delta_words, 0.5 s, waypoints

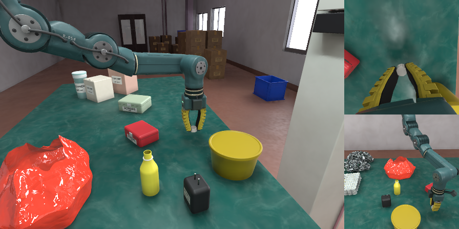R 70 369 677, 0 100 0, 98 0 18, 18. Camera 426, -1 42 91, 100 3 0

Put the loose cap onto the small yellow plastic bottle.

R left 4 up 88 near 7 ccw 2 close 13
